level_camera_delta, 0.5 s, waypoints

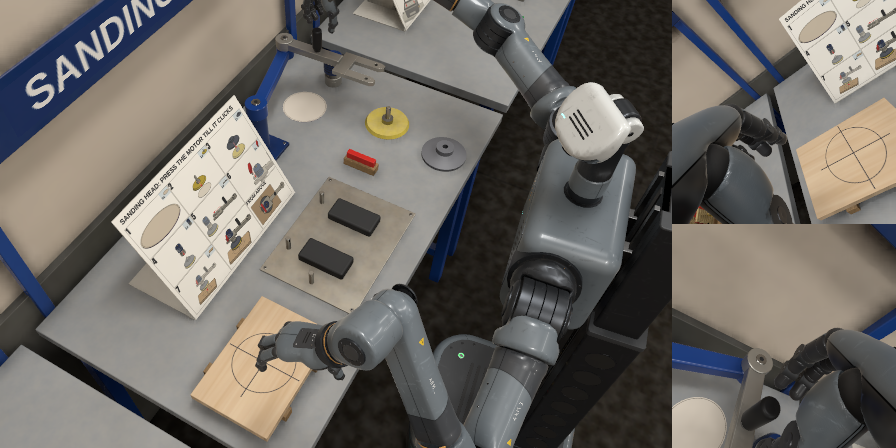R -30 986 1377, 0 100 0, -74 0 68, 49, tips 17 14 124, 26 79 125, 6 79 125, -15 79 121. L -45 976 455, 0 100 0, 93 0 -37, 96, tips 17 13 122, 29 -106 123, 6 -107 125, -18 -107 121. Base. Camera 2119, 1 80 60, 100 -1 0

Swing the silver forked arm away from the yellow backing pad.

R488551511501501501480t500510500i499490500m500488500r501488500 L499500500500500500500 B500500500
